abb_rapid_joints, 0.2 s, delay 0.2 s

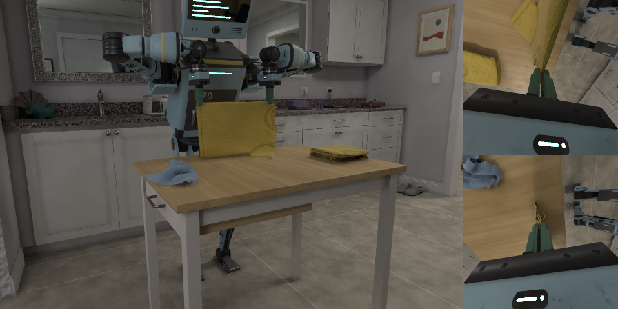R joints 134 48 -96 128 103 -88 -11, 387 -182 993, 0 0 -100, -100 -1 0, 4. L joints 127 45 -88 128 -79 93 -6, 381 165 993, 0 0 -100, -100 -1 0, 5. Torso joints 404. Base. Camera 1597 -646 1017, -88 44 -18, 45 89 -1
T_ROB_R: MoveAbsJ [133.8,47.5,-96.2,127.8,102.7,-88.2,-11.1], vmax, fine, tool0;
T_ROB_R: g_MoveTo 3.7;
T_ROB_L: MoveAbsJ [127.1,44.9,-88.5,128.1,-79.0,92.6,-6.0], vmax, fine, tool0;
T_ROB_L: g_MoveTo 5.3;
Set_torso [404.2];
Set_base [0.0,0.0,0.0];

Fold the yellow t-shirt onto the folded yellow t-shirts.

T_ROB_R: MoveAbsJ [139.1,48.1,-93.0,129.8,110.0,-91.3,-9.0], vmax, fine, tool0;
T_ROB_R: g_MoveTo 0.0;
T_ROB_L: MoveAbsJ [132.0,45.0,-84.8,129.8,-71.4,95.5,-3.4], vmax, fine, tool0;
T_ROB_L: g_MoveTo 7.1;
Set_torso [403.3];
Set_base [-0.2,0.2,0.0];
